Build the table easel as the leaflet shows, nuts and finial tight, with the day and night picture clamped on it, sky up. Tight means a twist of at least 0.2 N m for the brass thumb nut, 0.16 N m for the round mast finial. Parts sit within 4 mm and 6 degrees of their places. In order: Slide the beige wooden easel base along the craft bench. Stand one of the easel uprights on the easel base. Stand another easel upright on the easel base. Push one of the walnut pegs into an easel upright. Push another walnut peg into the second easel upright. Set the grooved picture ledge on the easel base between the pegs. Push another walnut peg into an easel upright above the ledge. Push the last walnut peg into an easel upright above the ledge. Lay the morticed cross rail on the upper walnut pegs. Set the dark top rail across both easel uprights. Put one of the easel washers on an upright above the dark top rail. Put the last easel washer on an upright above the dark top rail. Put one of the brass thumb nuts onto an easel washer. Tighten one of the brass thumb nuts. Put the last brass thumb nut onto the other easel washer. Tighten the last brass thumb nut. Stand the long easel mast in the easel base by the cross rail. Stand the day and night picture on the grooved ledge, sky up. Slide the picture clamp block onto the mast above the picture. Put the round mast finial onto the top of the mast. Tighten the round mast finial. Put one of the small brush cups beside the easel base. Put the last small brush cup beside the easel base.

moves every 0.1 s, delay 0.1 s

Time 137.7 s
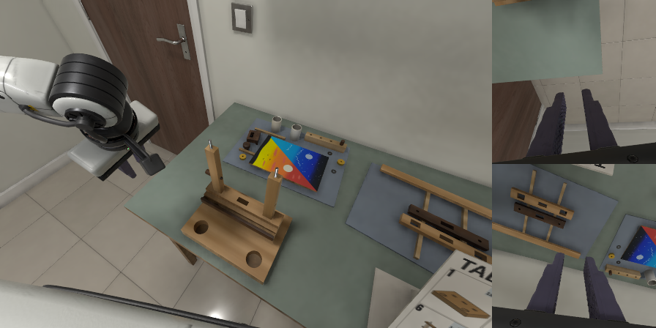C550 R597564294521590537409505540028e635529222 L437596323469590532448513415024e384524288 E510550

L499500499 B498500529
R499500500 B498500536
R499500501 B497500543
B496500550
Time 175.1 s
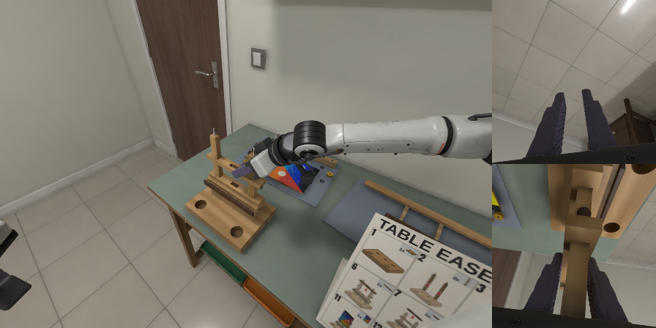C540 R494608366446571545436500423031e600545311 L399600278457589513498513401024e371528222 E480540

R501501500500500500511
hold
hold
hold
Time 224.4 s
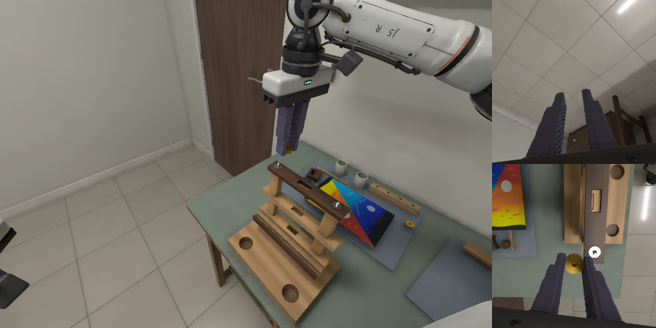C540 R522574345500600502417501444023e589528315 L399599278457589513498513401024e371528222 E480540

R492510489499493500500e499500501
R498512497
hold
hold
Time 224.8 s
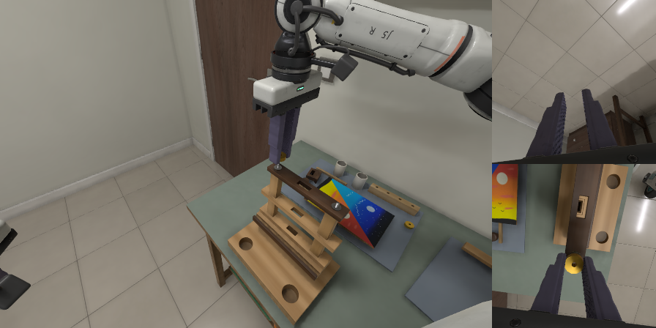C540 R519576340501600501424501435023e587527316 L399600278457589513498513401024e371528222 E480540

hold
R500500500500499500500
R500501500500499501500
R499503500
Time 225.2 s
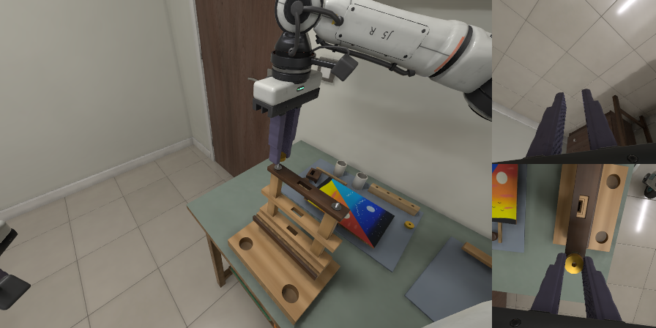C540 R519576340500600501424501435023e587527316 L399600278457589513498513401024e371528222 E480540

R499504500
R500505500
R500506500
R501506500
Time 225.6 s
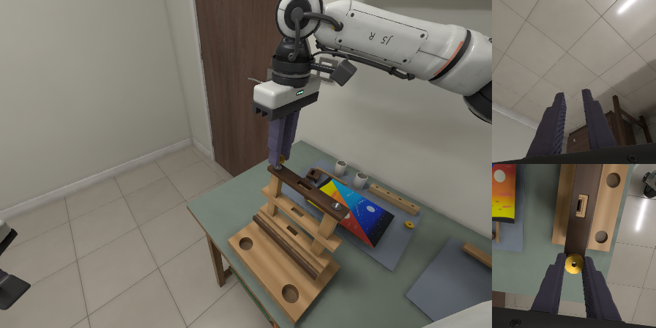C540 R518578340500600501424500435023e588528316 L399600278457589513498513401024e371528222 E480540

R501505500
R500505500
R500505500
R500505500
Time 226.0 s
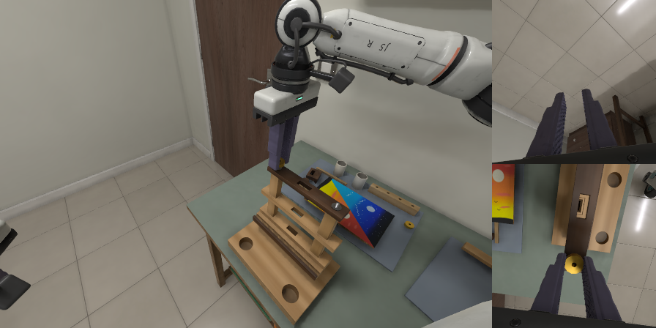C540 R518581341500600501424500435023e588529316 L399600278457589513498513401024e371528222 E480540

hold
R500500500
hold
hold
hold
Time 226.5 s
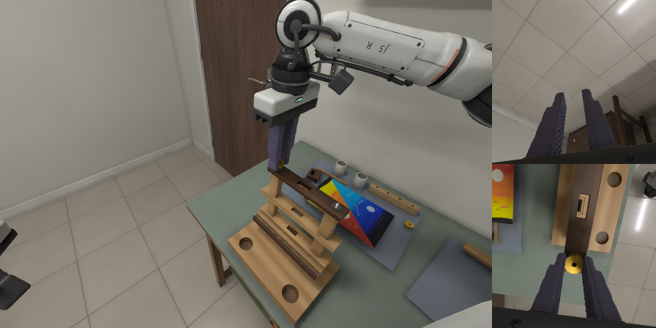C540 R518581341500600501424500435023e588529316 L399600278457589513498513401024e371528222 E480540

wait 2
R500500500500523500500
R500500500500546500500
R500500500500554500500
R500500500500554500500e501494498
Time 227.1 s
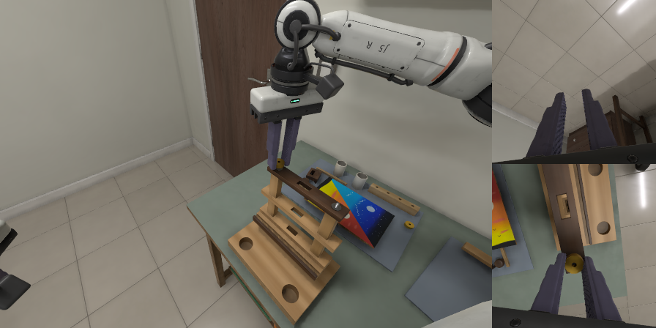C540 R518581341500600501403500474023e588529316 L399600278457589513498513401024e371528222 E480540

R501500500500554500500
R501500500500554500500
R500500500500555500500
R500500500500555500500e500495499
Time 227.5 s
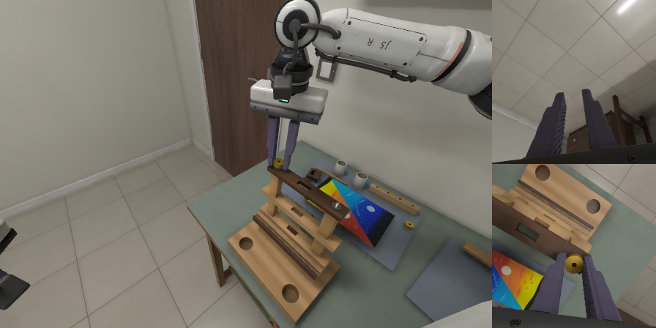C540 R519581341500600501415500553023e588527315 L399599278457589513498513401024e371528222 E480540

R500500500500554500500
R500500499500554500500
R500500499500554500500e500493498
R500500500500554501500
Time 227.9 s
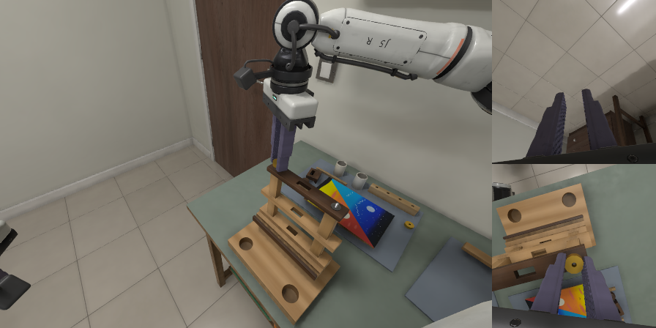C540 R519581340501600500482500598023e588525315 L399600278457589513498513401024e371528222 E480540

R500500500500555501500
R500500500500555500500
R499500500500554500500e500494498
R500500500500554501500
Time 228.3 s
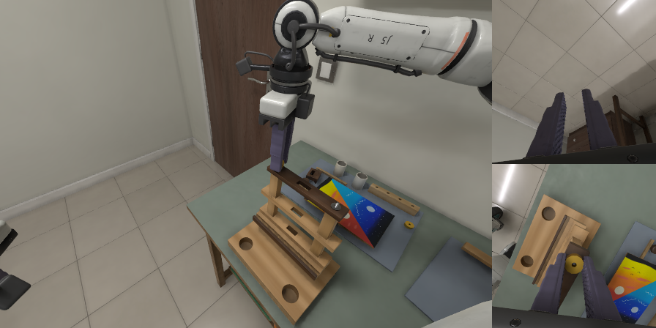C540 R519581340501600500561500580023e588523314 L399600278457589513498513401024e371528222 E480540

R500500500500555501500
R500500500500555500500e499493498
R499500500500554500500
R499500500500554500500
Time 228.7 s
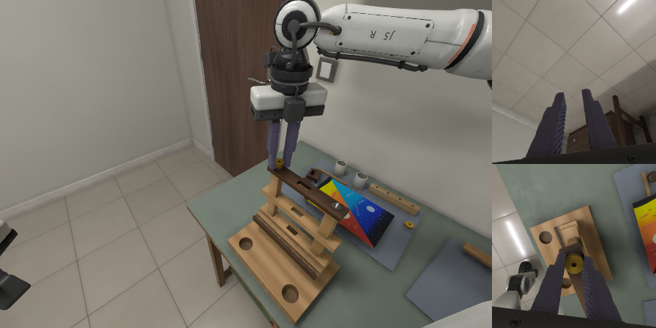C540 R519581340500600499600500509023e588520313 L399600278457589513498513401024e371528222 E480540

R500500500500554500500
R500500500500555500500e500492497
R500500500500555500500
R500500500500554500500
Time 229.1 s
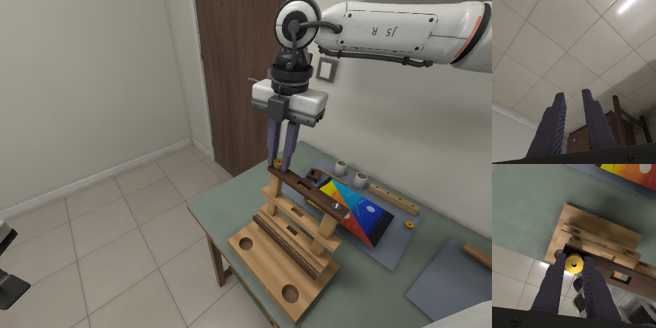C540 R518581340500600500574500432023e588518312 L399600278457589513498513401024e371528222 E480540

R500500500500554500500
R500500500500551500514e499491496
R500500500500532500509
R500500500500511500500
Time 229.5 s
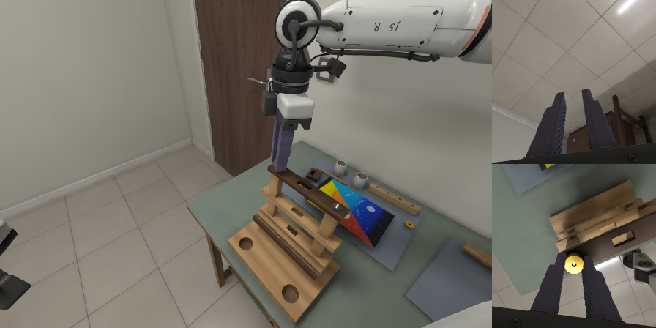C540 R518581340499600500507500400023e588514311 L399600278457589513498513401024e371528222 E480540

hold
hold
hold
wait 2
R500500500500476500500
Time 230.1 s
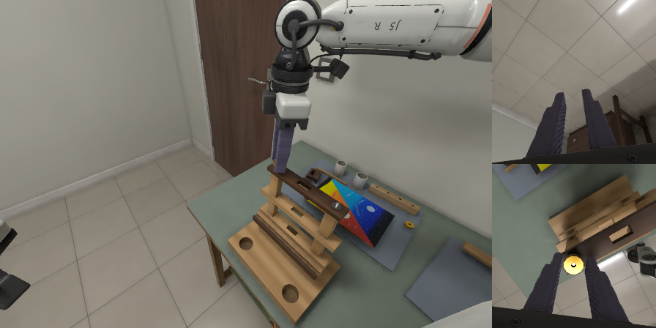C540 R518581340499600500503500400032e588514311 L399600278457589513498513401024e371528222 E480540

R500500500500452500500
R500500500500444500500
R500500500500444500500
R500500500500444500500e500505502
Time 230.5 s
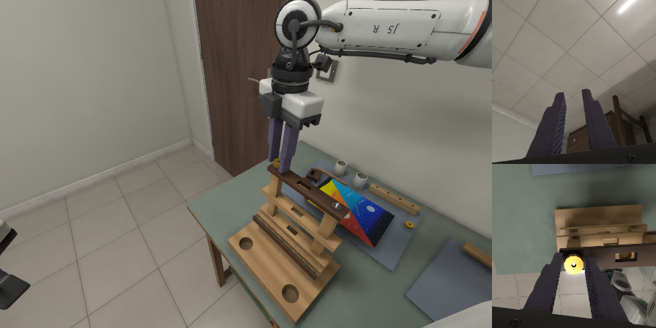C540 R518581340500600500556500417032e588517312 L399600278457589513498513401024e371528222 E480540

R501500500500444500500
R500500500500443500500
R500501500500443500500
R500500500500444500500e500505502
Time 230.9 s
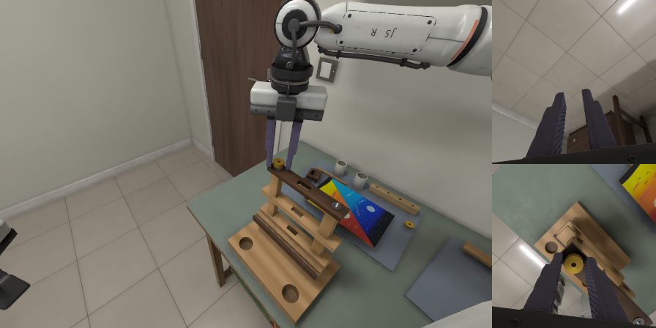C540 R519581340500600499599500489032e588520313 L399600278457589513498513401024e371528222 E480540

R500500500500444500500
R500500500500443500500
R500500500500443500500e501504501
R500500501500444501500
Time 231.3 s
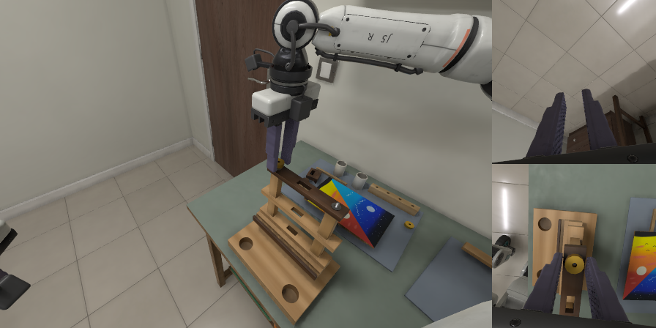C540 R519581340501600499573500568032e588522314 L399600278457589513498513401024e371528222 E480540

R500500501500444501500
R501500500500444500500
R500500500500444499500e500503501
R500500500500443500500
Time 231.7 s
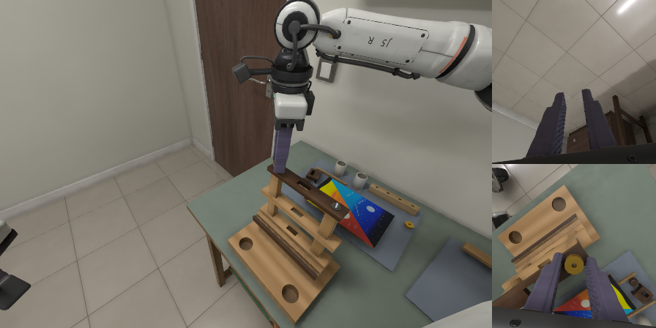C540 R519581340500600500496500600032e588525315 L399600278457589513498513401024e371528222 E480540

R500500500500443500500
R500501500500444500500
R500500500500444500500e499503501
R500500500500443500500
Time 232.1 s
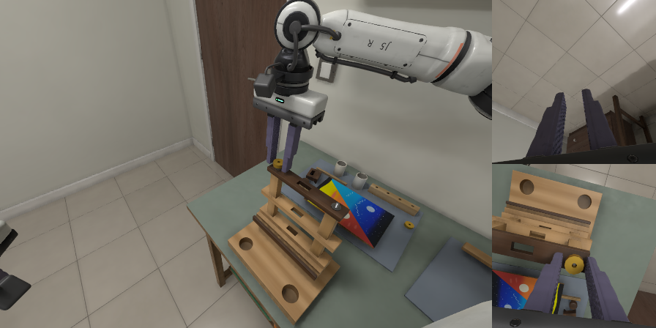C540 R519582340500600501422500562032e588527316 L399600278457589513498513401024e371528222 E480540

R499500500500443500500
R499500500500444500500
R500500500500444500500e499502501
R500500500500444500500
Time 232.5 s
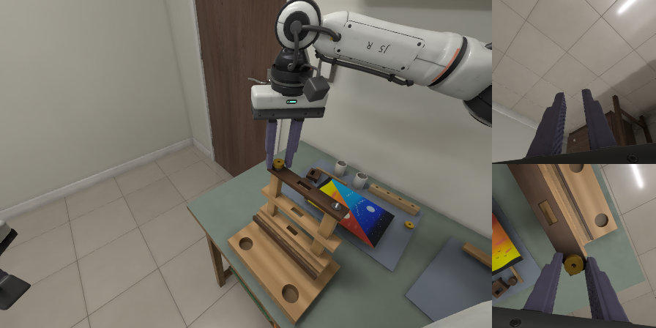C540 R518581340499600500402499481032e588529316 L399600278457589513498513401024e371528222 E480540

R500500500501447500488
R500500500501467500500
R500500500500489499500
hold
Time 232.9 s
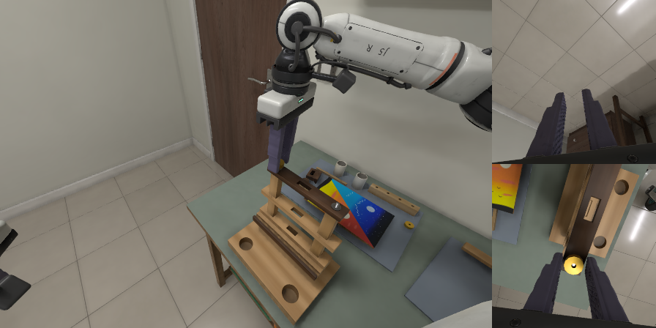C540 R518582340499600500438500422027e588531316 L399600278457589513498513401024e371528222 E480540

R500500500500500500500
hold
hold
hold
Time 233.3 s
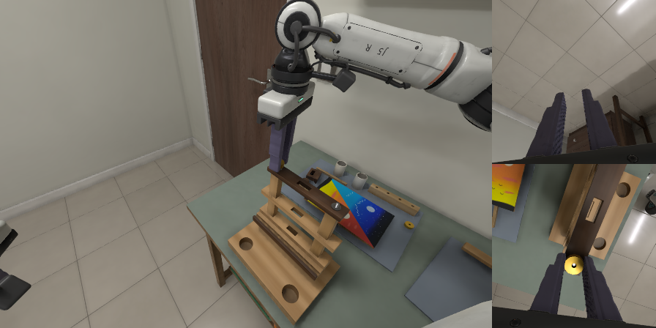C540 R518581340500600500439500421024e588531316 L399600278457589513498513401024e371528222 E480540

R500500500500524500500
R500500500500548500500e499494499
R500500500500556500500
R500500500500556500500
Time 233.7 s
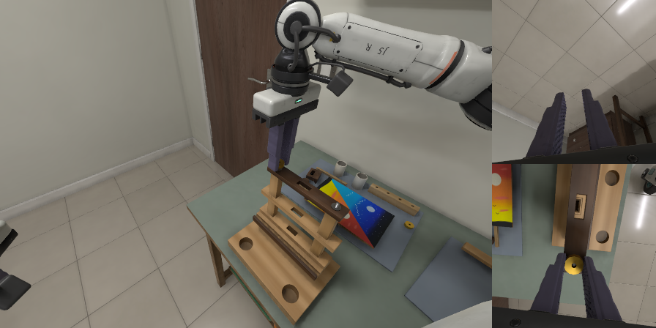C540 R518581340500600501415500447024e588530316 L399600278457589513498513401024e371528222 E480540

R500500500500556500500
R500500500500557500500e501493498
R501500500500557500500
R501500500500556500500
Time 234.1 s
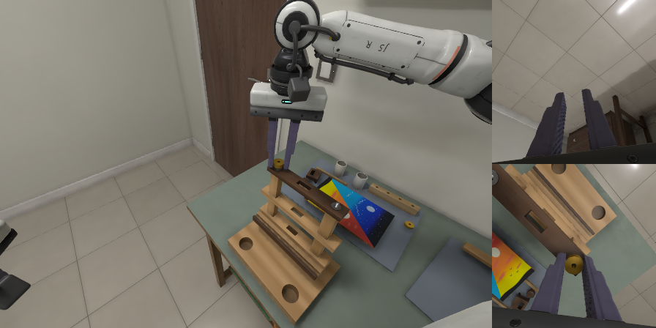C540 R518581340500600501405500530024e588527316 L399600278457589513498513401024e371528222 E480540

R500500500500556500500
R500500500500557500500e501494498
R500500499500557500500
R500500499500557500500
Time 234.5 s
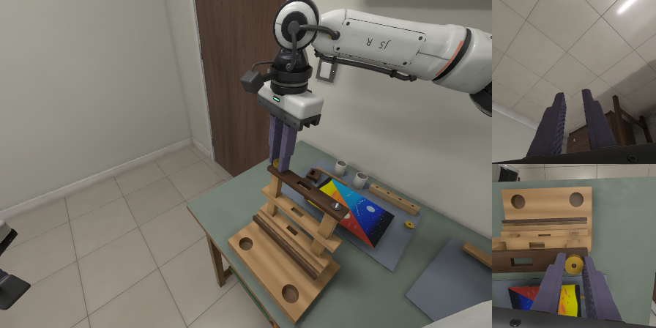C540 R519581340501600500460500592024e588525315 L399600278457589513498513401024e371528222 E480540

R500500500500556500500
R500500500500556500500e502493497
R500500500500557500500
R500500500500557500500
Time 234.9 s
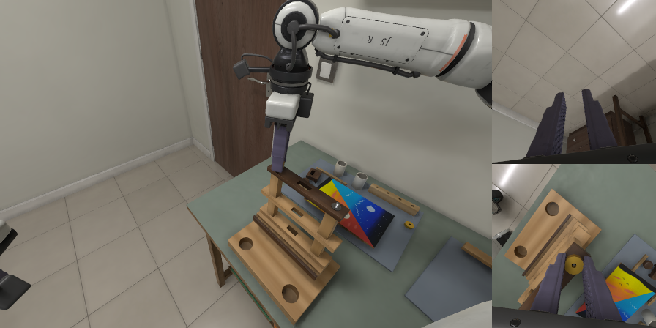C540 R519581340501600500544500590024e588523314 L399600278457589513498513401024e371528222 E480540

R500500500500556500500
R500500500500556500500e499493498
R500500500500557500500
R499500500500557500500
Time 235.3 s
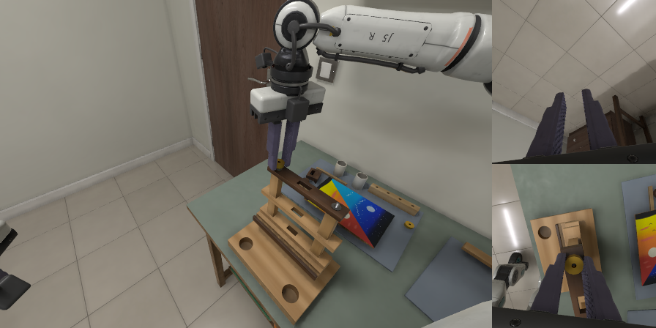C540 R519581340500600499597500526024e588521314 L399600278457589513498513401024e371528222 E480540

R500500500500556500500
R500500500500556500500e499491497
R500500500500557500500
R500500500500557500500
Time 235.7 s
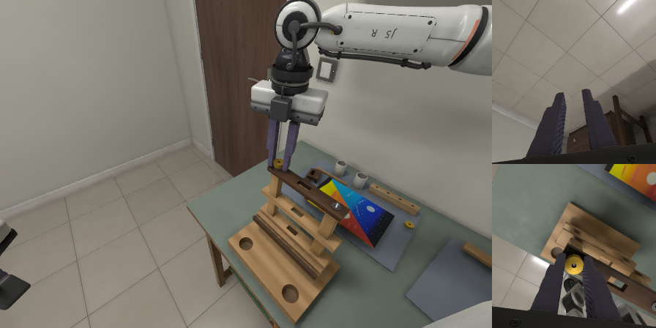C540 R518582340500600499582500443024e588518312 L399600278457589513498513401024e371528222 E480540

R500500500500556500500
R500500500500552500514
R500500500500533500508e498493498
hold
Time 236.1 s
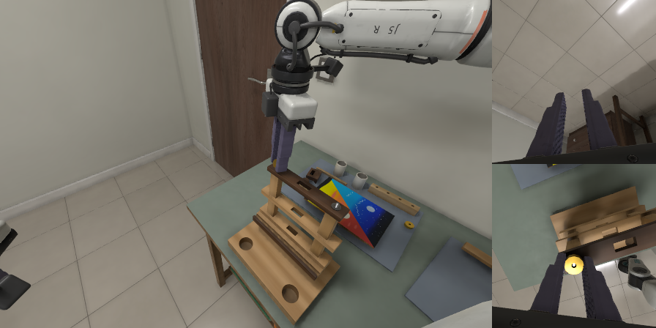C540 R518582340499600500513500401024e588515311 L399600278457589513498513401024e371528222 E480540

hold
R500500500500500500500
hold
hold
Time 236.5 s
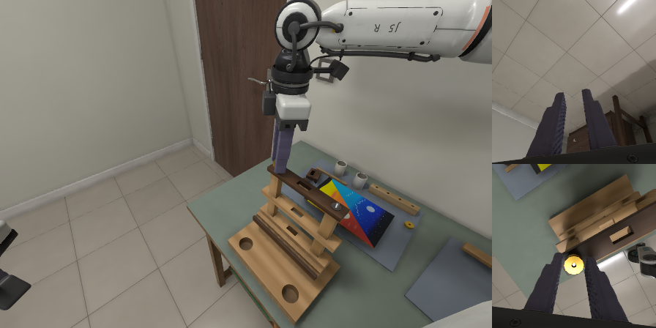C540 R518582340499600500503500400032e588514311 L399600278457589513498513401024e371528222 E480540

hold
R500500500500476500500
R500500500500452500500
R500501500500444500500
R500501499500444500500
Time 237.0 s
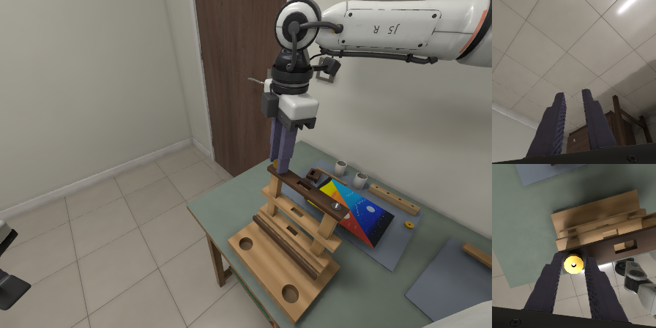C540 R518582340499600500538500407032e588516312 L399600278457589513498513401024e371528222 E480540

R500500500500443500500e500503501
R501500500500443500500
R500499500500444500500
R500500500500444500500
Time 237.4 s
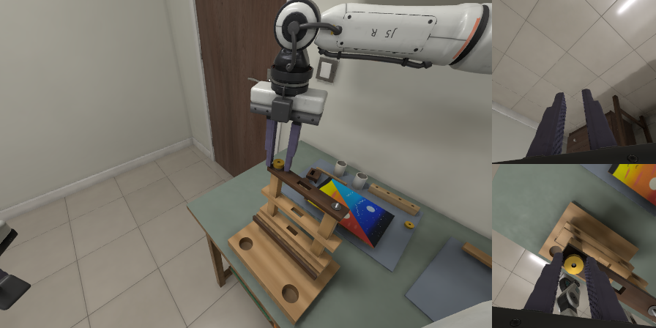C540 R519582340500600499595500468032e588518313 L399600278457589513498513401024e371528222 E480540

R500500500500443500500
R500500500500443500500
R500500500500444500500e500504501
R500500500500444500500
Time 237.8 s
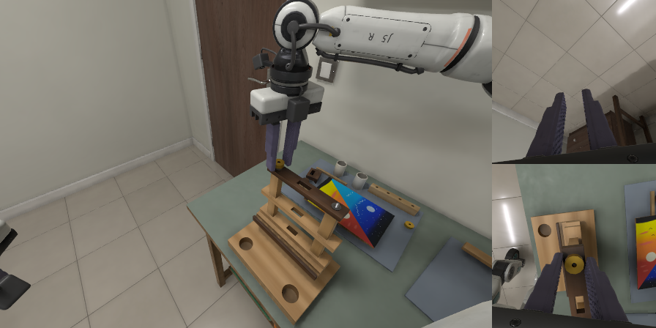C540 R518582340501600499586500551032e588522314 L399600278457589513498513401024e371528222 E480540

R500500500500443500500
R500500501500443500500
R501500501500444500500e501503501
R500500500500444500500
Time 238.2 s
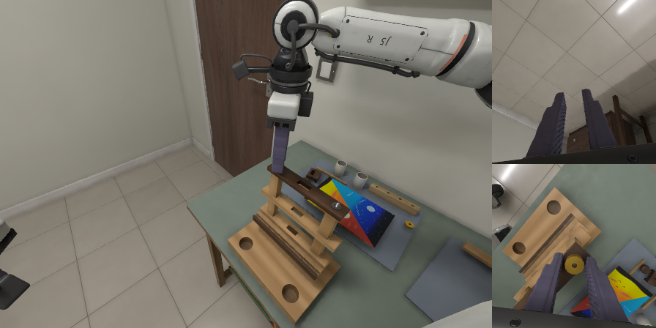C540 R519581340501600500517500599032e588524315 L399599278457589513498513401024e371528222 E480540

R500501500500443500500
R500501500500443500500
R500500500500444500500e501503500
R500500500500444500500
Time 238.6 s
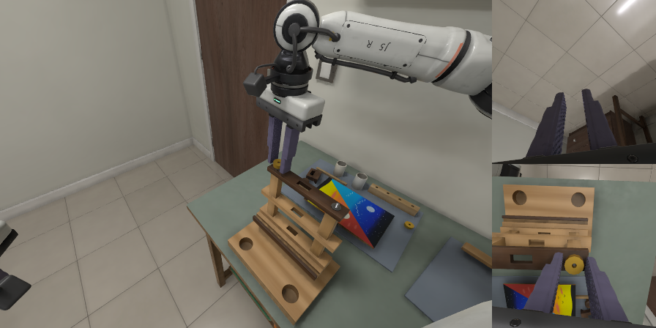C540 R519582340500600501436500577032e588527315 L399600278457589513498513401024e371528222 E480540

R500499500500443500500
R500500500500443499500
R499500500500444499500e499503501
R499500500500444500500
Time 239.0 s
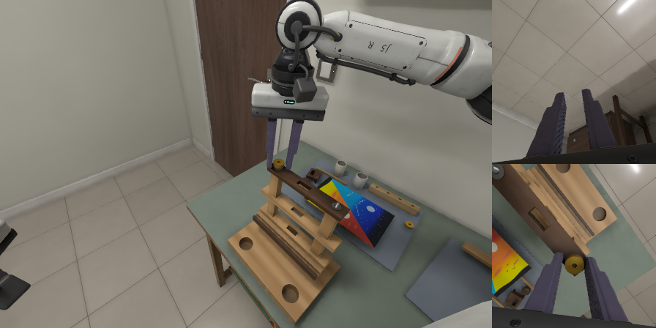C540 R519581340500600501400500501032e588529316 L399600278457589513498513401024e371528222 E480540

R500500500500444500500
R500501500500447500488
R500500500500467500500
R500500500500489500500
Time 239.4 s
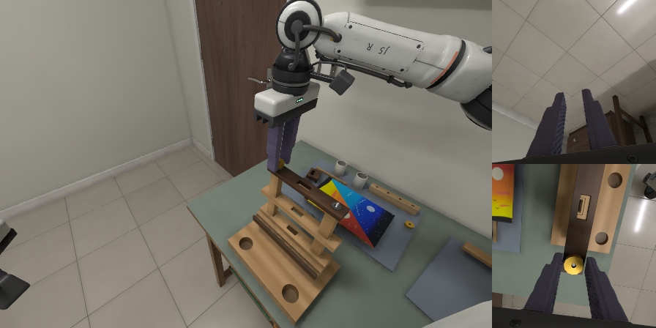C540 R518581340499600500432500427032e588531316 L399599278457589513498513401024e371528222 E480540

R500500500
hold
hold
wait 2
R500500500500524500500e500494499
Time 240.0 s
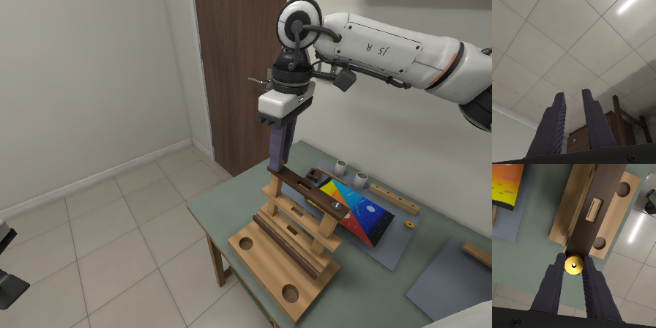C540 R518581340499600500439500421024e588531316 L399599278457589513498513401024e371528222 E480540

R500500500500547500500
R500500500500555500500
R501500500500556500500
R500500500500557500500e499494499
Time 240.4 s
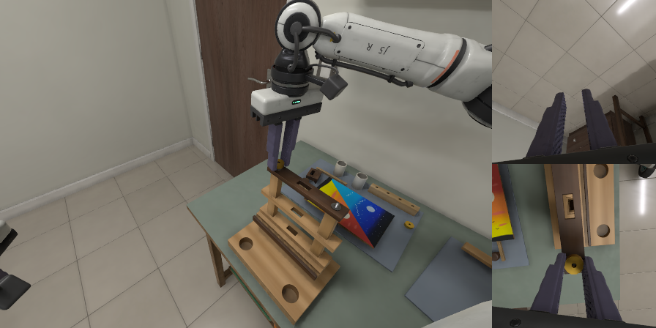C540 R518582340500600501406500465024e588529316 L399600278457589513498513401024e371528222 E480540

R500500500499557500500
R500500500499557500500
R500500500500557500500
R501500500500556500500e501493498
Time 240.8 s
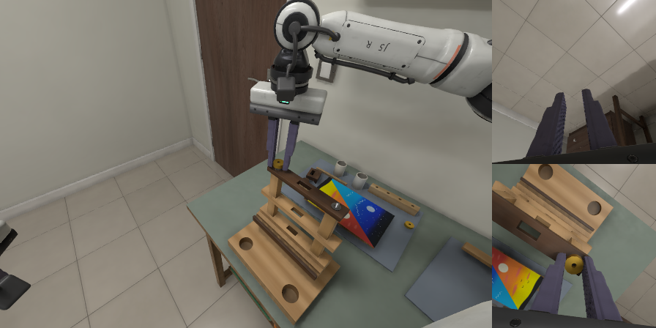C540 R518582340500600500413500549024e588527316 L399600278457589513498513401024e371528222 E480540

R501500500500556500500
R500500500500557500500
R500500499500557500500
R500500499500556500500e500494498
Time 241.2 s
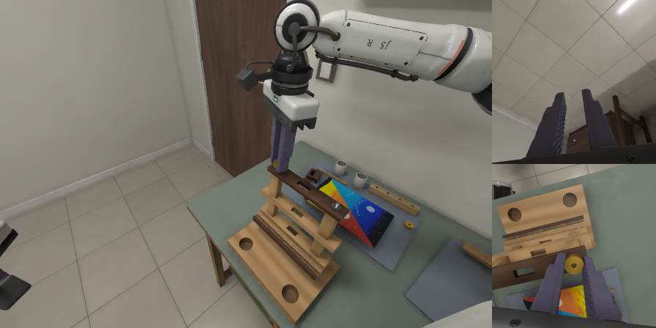C540 R519582340500600500480500598024e588525315 L399600278457589513498513401024e371528222 E480540

R500500500500556500500
R500500500500557500500
R500500500500557500500e500493498
R500500500500556500500
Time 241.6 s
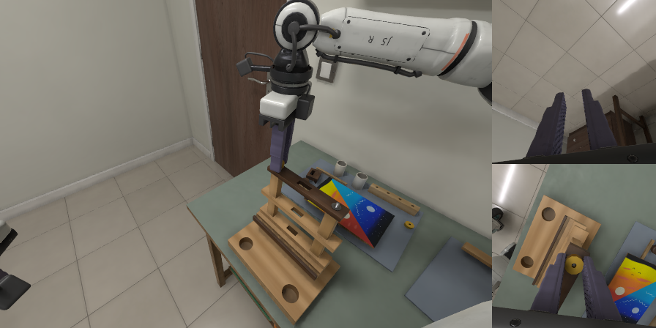C540 R519582340500600500562500579024e588523314 L399600278457589513498513401024e371528222 E480540

R500500500500556500500
R500500500500557500500
R499500500500557500500e499492497
R499500499500557500500
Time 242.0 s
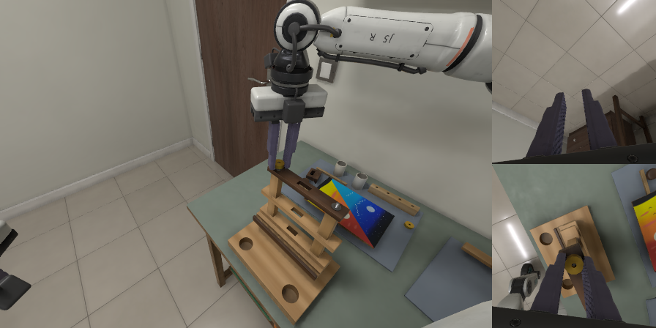C540 R519582340500600500600500505024e588521314 L399600278457589513498513401024e371528222 E480540

R500500500500556500500
R500500500500556500500
R500500500500557500500e499491497
R500500500500557500500
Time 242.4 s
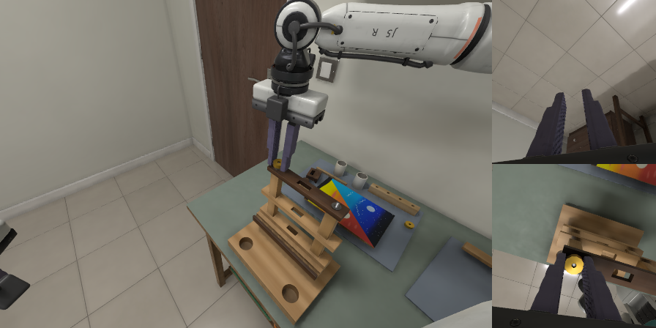C540 R518582340500600500569500427024e588518312 L399599278457589513498513401024e371528222 E480540

R500500500500552500515
R500500500500532500508
R500500500499512500500
hold
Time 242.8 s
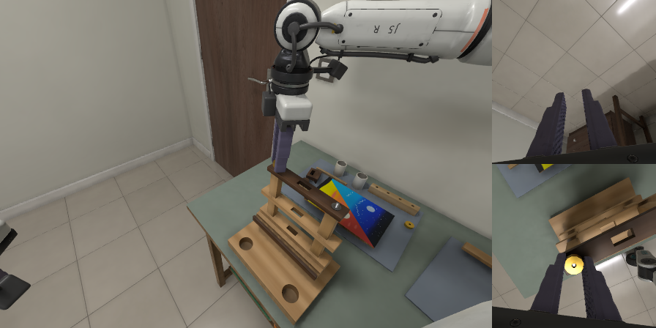C540 R518582340500600500505500400024e588515311 L399600278457589513498513401024e371528222 E480540

hold
hold
hold
hold
R500500500500476500500
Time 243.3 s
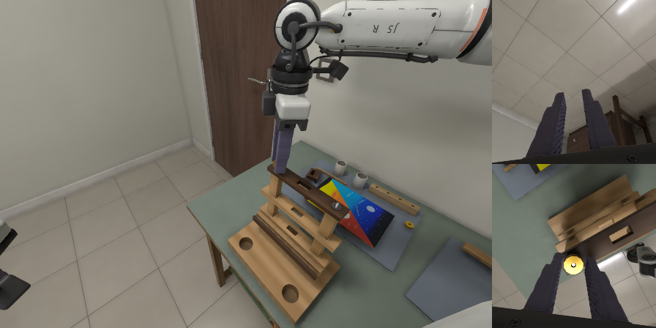C540 R518582340500600499503499400032e588515311 L399600278457589513498513401024e371528222 E480540

R500500500500452500500
R500500500500444500500e501505502
R500500500500443500500
R500500500500443500500
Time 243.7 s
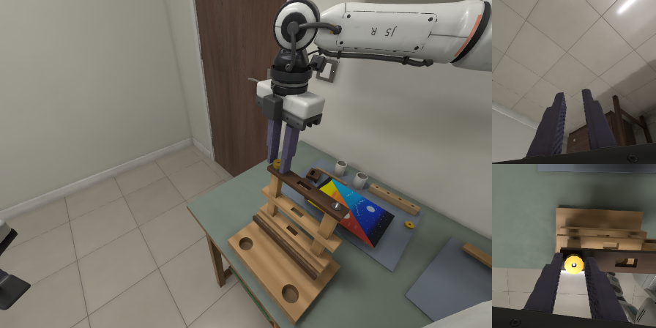C540 R518582340500600499565499424032e588517312 L399600278457589513498513401024e371528222 E480540

R501501500500444500500
R501500500500444501500e502505501
R500500500500443501500
R500500500500443500500
